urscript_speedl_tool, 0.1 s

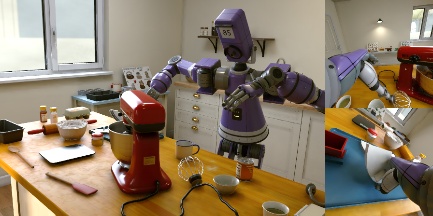R -141 558 1822, -1 100 0, -94 -1 -35, 9, tips 16 35 122, 22 58 123, 6 61 122, -10 42 56. L 260 269 1183, -63 78 0, 42 34 84, 96, tips 15 12 123, 21 -105 125, 4 -106 126, -12 -107 122. Base. Camera 587, 1 23 97, 100 -3 0

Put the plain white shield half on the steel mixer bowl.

speedl(in_tool([0.000, 0.003, -0.078, 0.00, 0.00, 0.00]), a=5) # right
rq_move(255) # right
set_thumb([-0.010, -0.019, 0.000]) # right
set_index([-0.001, 0.022, 0.012]) # right
set_middle([0.000, 0.000, 0.000]) # right
set_ring([0.000, 0.011, 0.001]) # right
speedl(in_tool([0.000, 0.000, 0.000, 0.00, 0.00, 0.00]), a=5) # left
rq_move(0) # left
set_thumb([0.000, 0.000, 0.000]) # left
set_index([0.000, 0.000, 0.000]) # left
set_middle([0.000, 0.000, 0.000]) # left
set_ring([0.000, 0.000, 0.000]) # left
set_base([0.000, 0.000, 0.00])
